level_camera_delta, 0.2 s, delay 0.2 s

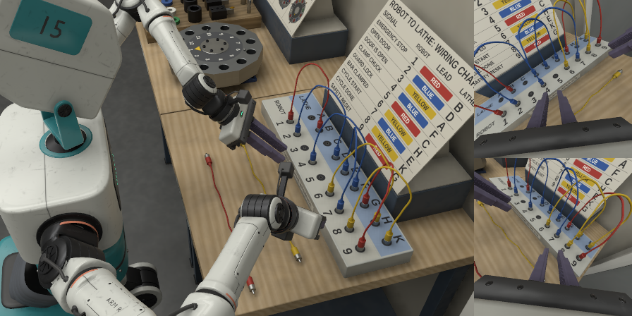R 165 869 712, 47 71 52, 82 -14 -56, 24. L 104 869 923, 72 69 -4, -21 17 -96, 23. Base. Camera 973, 0 69 72, 100 0 0

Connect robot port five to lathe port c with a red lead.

R471500478471485508500 L460500513519518525500
